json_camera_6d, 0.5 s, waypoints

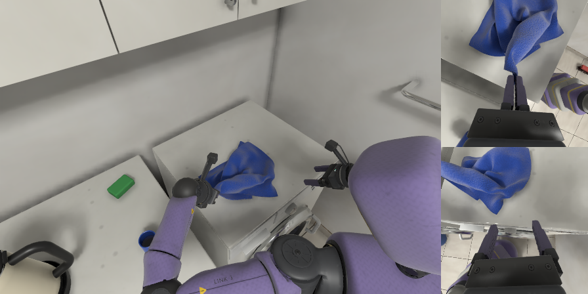R 301 92 718, -53 11 84, 68 -54 50, 60. L -19 141 682, 33 22 92, 84 36 -39, 3. Camera 707, -3 -70 -72
{"right": {"position": [0.301, 0.092, 0.718], "rotation": [-0.512, -0.832, -0.214, 0.677, -0.544, 0.496], "gripper": 0.060}, "left": {"position": [-0.019, 0.141, 0.682], "rotation": [0.417, -0.907, 0.060, 0.845, 0.363, -0.393], "gripper": 0.003}}

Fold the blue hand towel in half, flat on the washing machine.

{"right": {"position": [0.277, 0.108, 0.735], "rotation": [-0.512, -0.832, -0.214, 0.677, -0.544, 0.496], "gripper": 0.057}, "left": {"position": [-0.019, 0.141, 0.682], "rotation": [0.419, -0.906, 0.059, 0.843, 0.365, -0.395], "gripper": 0.000}}
